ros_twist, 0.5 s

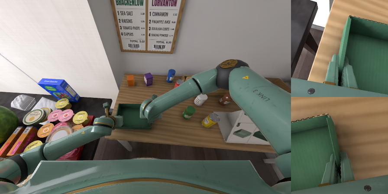R 376 -33 27, 27 -4 -96, -2 -100 4, 7. L 375 174 25, 58 0 -82, -3 -100 -2, 6. Base. Head 0 54. Camera 123 0 590, 58 0 -81, 0 -100 0

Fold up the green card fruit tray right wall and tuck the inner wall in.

right_twist: {linear: {x: -0.006, y: 0.001, z: -0.002}, angular: {x: -0.01, y: -0.59, z: 0.03}}
right_gripper: {position: 0.012}
left_twist: {linear: {x: 0.000, y: 0.000, z: 0.000}, angular: {x: 0.00, y: 0.00, z: 0.00}}
left_gripper: {position: 0.005}
cmd_vel: {linear: {x: 0.000, y: 0.000}, angular: {z: 0.000}}
head: {pan: 0.00, tilt: 0.00}
